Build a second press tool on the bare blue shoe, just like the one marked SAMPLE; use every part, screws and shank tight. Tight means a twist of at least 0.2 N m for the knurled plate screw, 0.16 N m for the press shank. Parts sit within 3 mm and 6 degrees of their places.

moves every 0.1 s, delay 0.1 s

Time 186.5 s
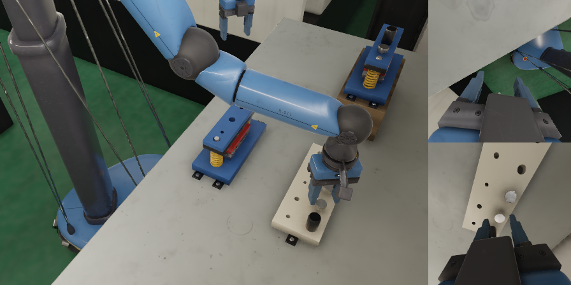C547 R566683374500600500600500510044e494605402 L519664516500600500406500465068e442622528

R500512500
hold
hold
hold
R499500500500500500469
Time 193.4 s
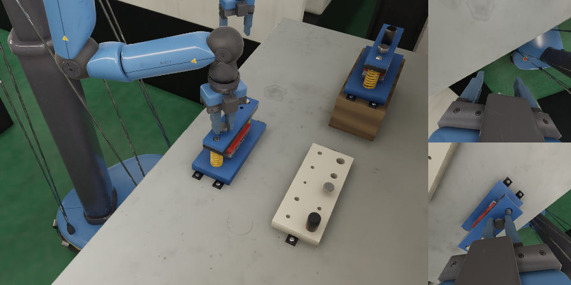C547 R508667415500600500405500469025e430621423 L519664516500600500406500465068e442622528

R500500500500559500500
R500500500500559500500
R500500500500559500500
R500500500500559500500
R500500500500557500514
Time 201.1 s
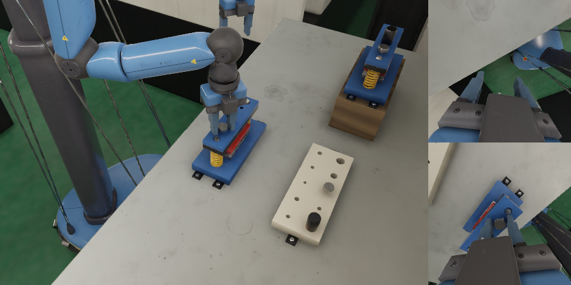C547 R508667415500600500412500453033e430621423 L519664516500600500406500465068e442622528

R500499500500441500500
R500500500500441500500
R500500500500441500500
R500500500500441500500
R500499500500441500500
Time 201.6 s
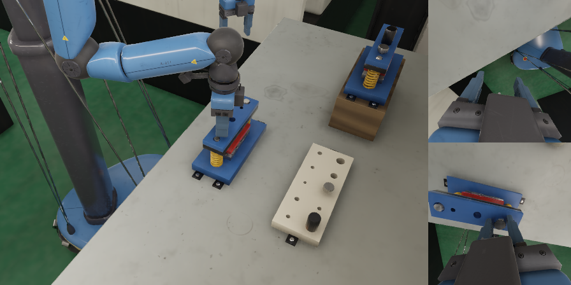C547 R508667415500600500503500400033e430621423 L519664516500600500406500465068e442622528

R499500500500441500500
R500500500500441499500
R500500500500441500500
R500499500500441500500
R500500500500441500500
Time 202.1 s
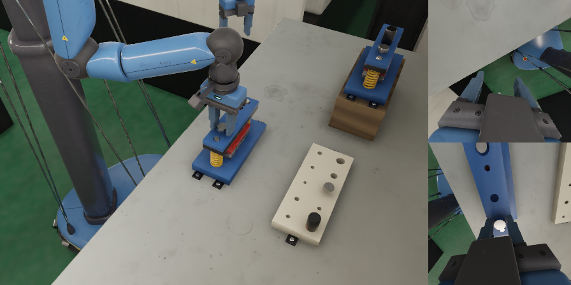C547 R508667415500600500591500459033e430621423 L519664516500600500406500465068e442622528

R500500500500441500500
R500500500500443500481
R500499500500453499500
R499500500500468499500
R499500500500495500500
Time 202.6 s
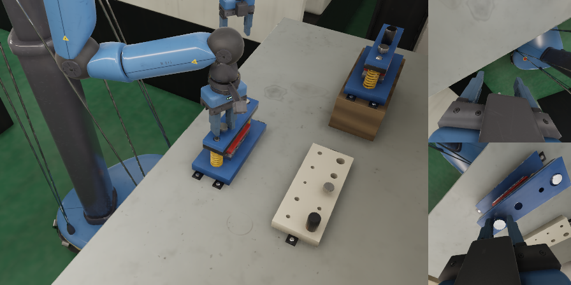C547 R509667415500600500581500559033e430621423 L519664516500600500406500465068e442622528

R500500500500520500500
R500499500500540500500
R500499500500553500500
R500500500500558500500
R500500500500559500500
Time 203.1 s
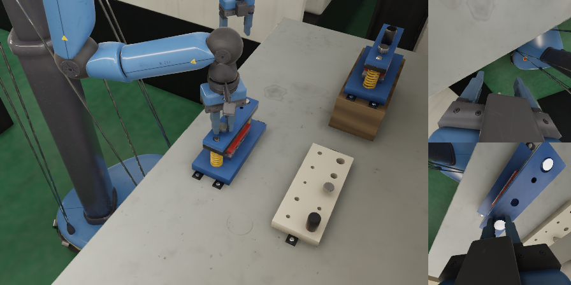C547 R508667415500600500598500520025e430621423 L519664516500600500406500465068e442622528

R500500500500559500500
R500500500500559500500
R500500500500560500500
R500500500500560500500
R500500500501559500500
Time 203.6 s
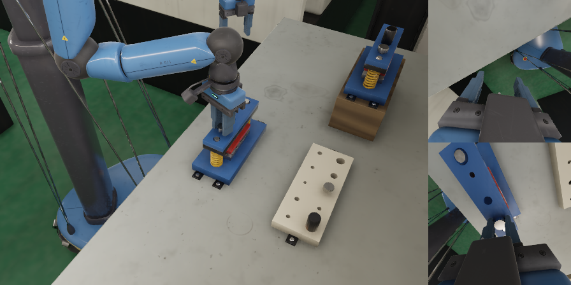C547 R509667415500600500560500420025e430621423 L519664516500600500406500465068e442622528

R499500500501559500500
R499500500500559500500
R499500500500559500500
R500500500501559500500
R500500500500559500500
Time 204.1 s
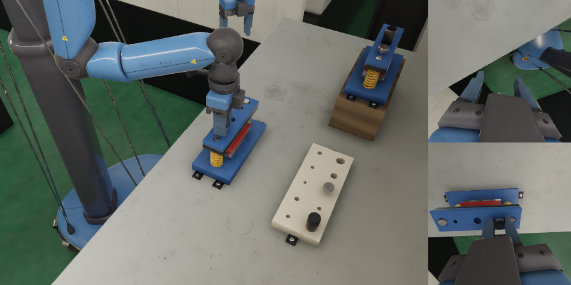C547 R509667415500600500454500411025e430621423 L519664516500600500406500465068e442622528

R500500500500559500500
R500500500500559500500
R500500500500559500500
R500499501500560500500
R500499501500560500500
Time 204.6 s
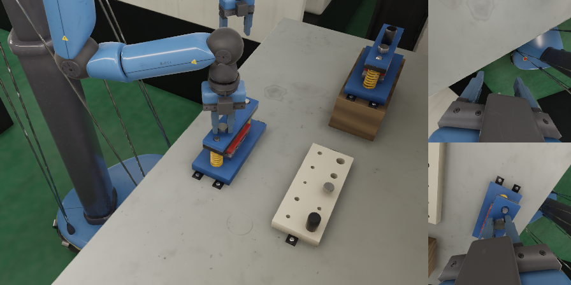C547 R508668415500600500400500502025e430621423 L519664516500600500406500465068e442622528

R500499500500559500500
R500499500500559500500
R500500500500557500515
R500500500500547500508
R500500500500531500500
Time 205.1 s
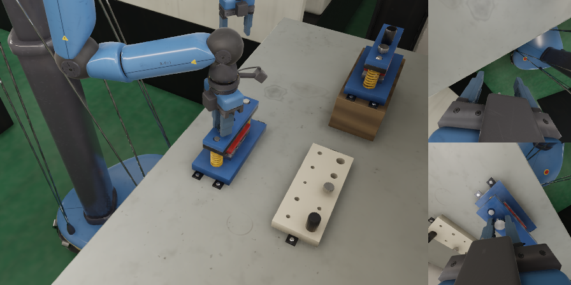C547 R508668415500600500458500591025e430621423 L519664516500600500406500465068e442622528

R500500500500505500500
R500499500500480500500
R500499500500460500500
R500500500500447500500
R500500500500442500500
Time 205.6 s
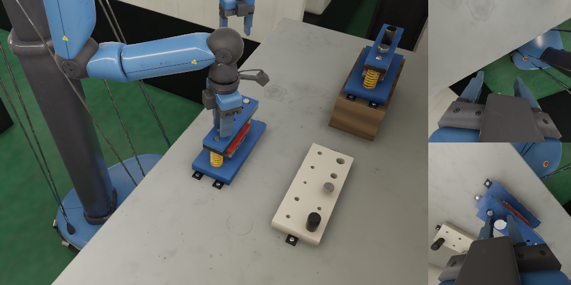C547 R509667415500600500453500588033e430621423 L519664516500600500406500465068e442622528

R500500500500441500500
R500500500500441500500
R499500500500441500500
R499500500500441500500
R500499500500441500500
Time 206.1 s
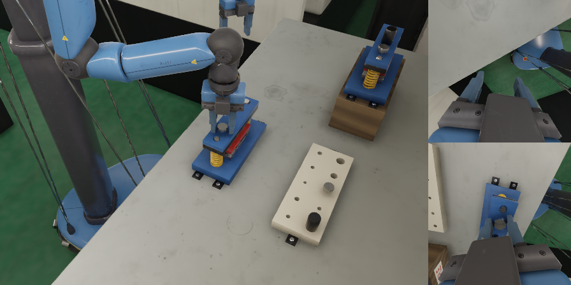C547 R508668415500600500400500497033e430621423 L519664516500600500406500465068e442622528

R500499500500441500500
R500500500500441500500
R500500500500441500500
R500500500500441500500
R500500500500441500500
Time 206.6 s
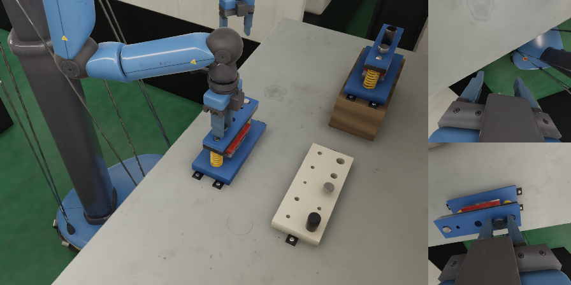C547 R508668415500600500460500408033e430621423 L519664516500600500406500465068e442622528

R500500500500441500500
R500500500500441500500
R500500500500441500500
R500499500500441500500
R500499500499440500500
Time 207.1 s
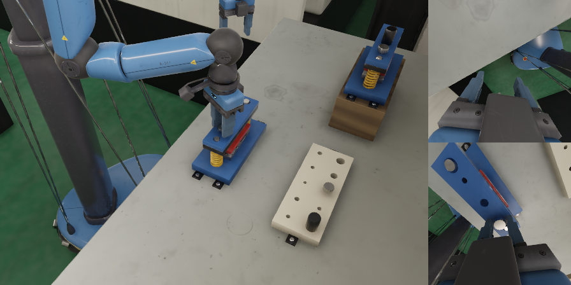C547 R508668415500600500565500424033e430621423 L519664516500600500406500465068e442622528

R500500500499441500500
R499500500500441500500
R499500500500441500500
R500500500500443500480
R500500500500453500500
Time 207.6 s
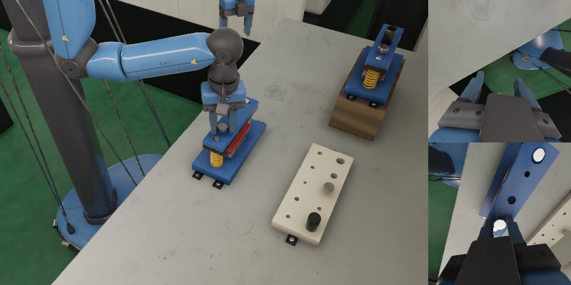C547 R508668415500600500597500525033e430621423 L519664516500600500406500465068e442622528

R500499500500466500500
R500499500500482500500
hold
R500500500
hold
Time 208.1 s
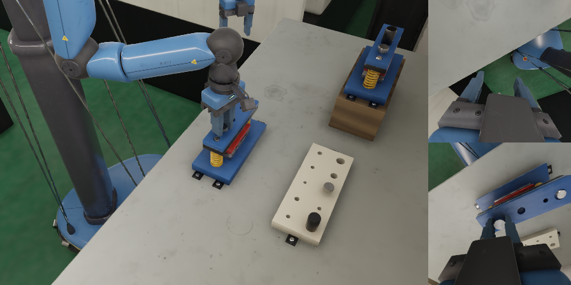C547 R508668415500600500570500571025e430621423 L519664516500600500406500465068e442622528

hold
hold
R500500500500513500500
R500500500500527500500
R500500500500541500500
R500500500500553500500
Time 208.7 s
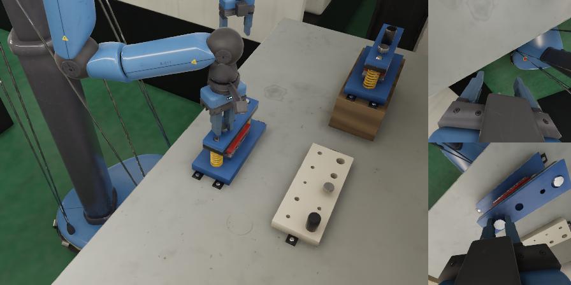C547 R508668415500600500583500556025e430621423 L519664516500600500406500465068e442622528

R500500500500558500500
R500500500500559500500
R500500500500559500500
R500500500500559500500
R500500500500559500500
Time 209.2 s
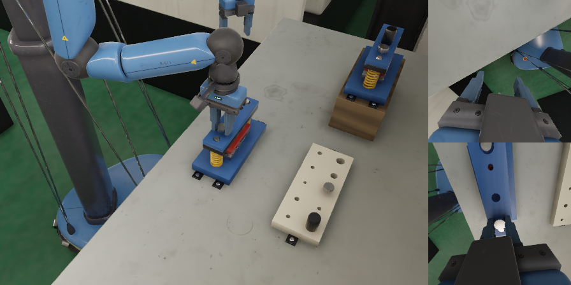C547 R508668415500600500583500445025e430621423 L519664516500600500406500465068e442622528

R500500500500559500500
R500500500500559500500
R500500500500560500500
R500500500500560500500
R500500500500559500500
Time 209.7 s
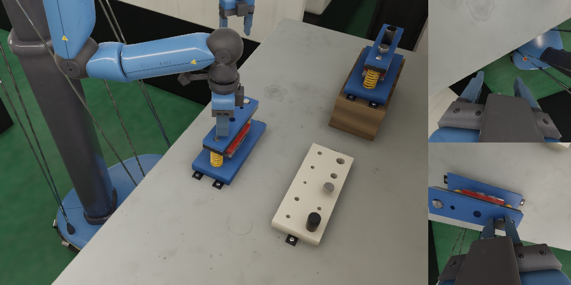C547 R508668415500600500486500401025e430621423 L519664516500600500406500465068e442622528

R500500500500559500500
R500500500500559500500
R500500500500559500500
R500500500500559500500
R500500500500559500500
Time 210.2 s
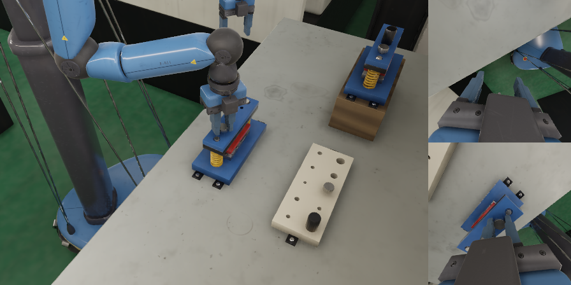C547 R508668415500600500409500459025e430621423 L519664516500600500406500465068e442622528

R500500500500559500500
R500500500500559500500
R500500500500559500500
R500500500500560500500
R500500500500557500514
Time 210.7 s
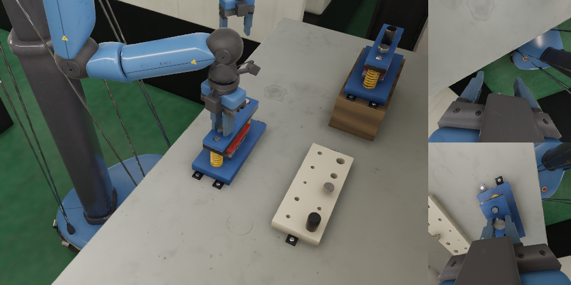C547 R508668415500600500431500572025e430621423 L519664516500600500406500465068e442622528

R500500500500547500508
R500500500500532500500
R500500500500506500500
R500500500500481500500
R500500500500460500500
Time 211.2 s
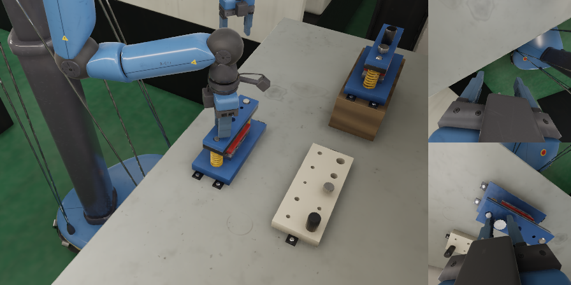C547 R508668415500600500476500597033e430621423 L519664516500600500406500465068e442622528

R500499500500448500500
R500499500500443500500
R500500500500442500500
R499500500500442500500
R499500500500442500500
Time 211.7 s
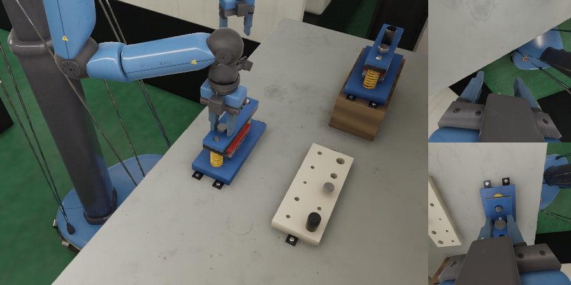C547 R509668415500600500409500542033e430621423 L519664516500600500406500465068e442622528

R500500500500442500500
R500500500500442500500
R500500500500443500500
R500499500500443500500
R500499500500442500500
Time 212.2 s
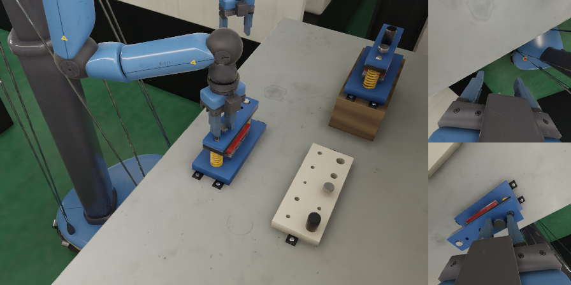C547 R508668415500600500428500430033e429621423 L519664516500600500406500465068e442622528

R500500500500442500500
R500500500500442500500
R500500500500442500500
R500500500500442500500
R500500500499443500500
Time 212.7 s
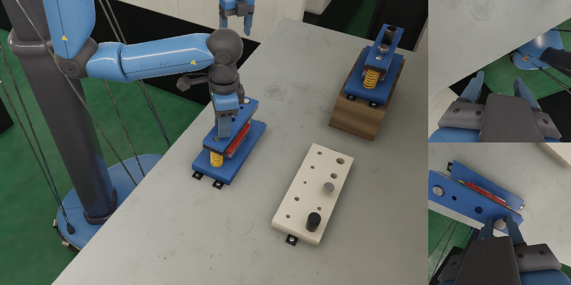C547 R508668415500600501530500404033e430621423 L519664516500600500406500465068e442622528

R500500500499443500500
R500499500500442500500
R500499500500442500500
R499500500500442500500
R499500500500442500500
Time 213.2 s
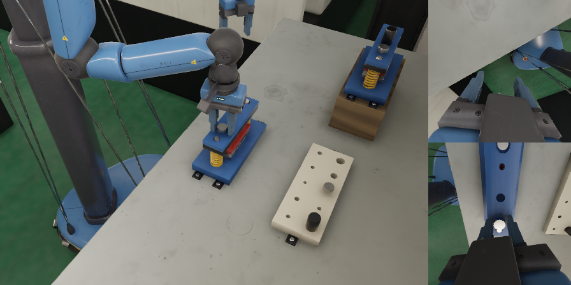C547 R509668415500600500598500482033e430621423 L519664516500600500406500465068e442622528

R500500500500444500480
R500500500500454500500
R500500500500470500500
R500500500500495500500
R500499500500518500500
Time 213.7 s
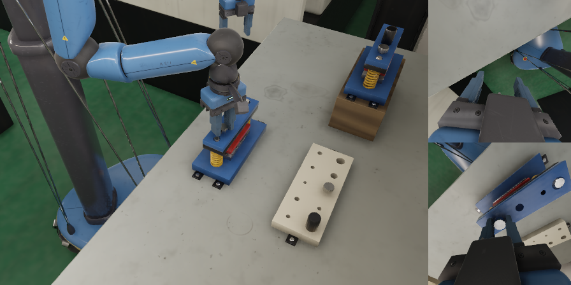C547 R508668415500600500582500558026e430621423 L519664516500600500406500465068e442622528

R500499500500538500500
R500499500500550500500
R500499500500555500500
R500499500500556500500
R500499500500556500500
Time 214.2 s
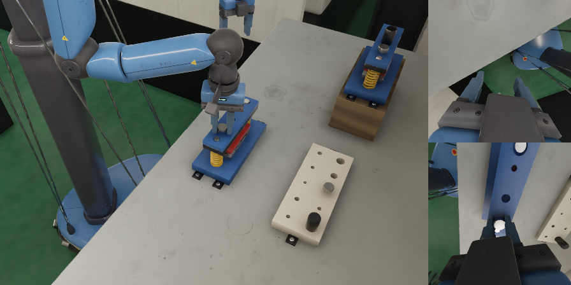C547 R508668415500600500598500480025e430621423 L519664516500600500406500465068e442622528

R500499500500556500500
R500499500500556500500
R500499500500555500500
R500499500500555500500
R500499500500556500500
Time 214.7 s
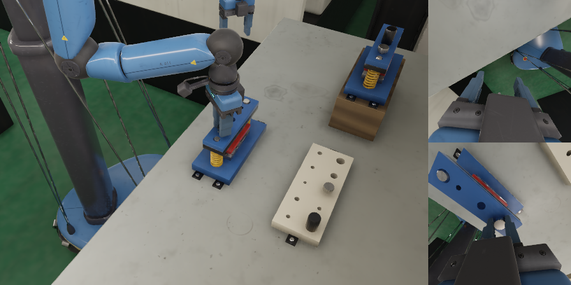C547 R508668415500600500531500405025e430621423 L519664516500600500406500465068e442622528

R500499500500556500500
R500499500500556500500
R500499500500556500500
R500499500500556500500
R500499500500556500500
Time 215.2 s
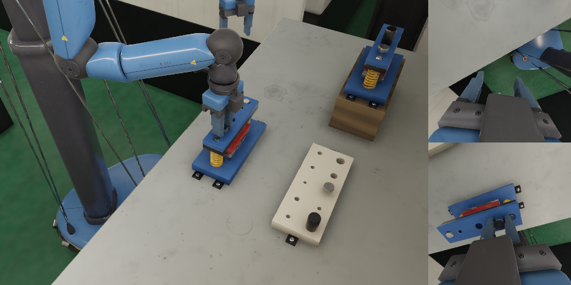C547 R508668415500600500432500427025e430621423 L519664516500600500406500465068e442622528

R500499500500555500500
R500499500500555500500
R500499500500556500500
R500499500500556500500
R500499500500555500500
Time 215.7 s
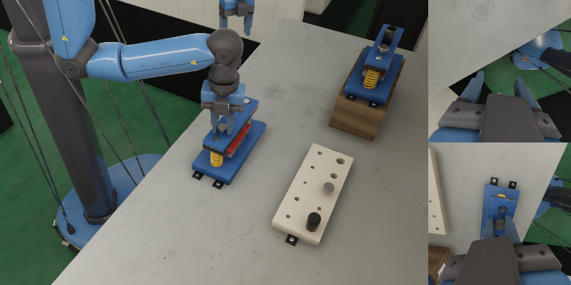C547 R508668415500600500401500513025e430621423 L519664516500600500406500465068e442622528

R500499500500556500500
R500499500500555500500
R500500500500545500500
R500500500500533500500
R500500500500518500500
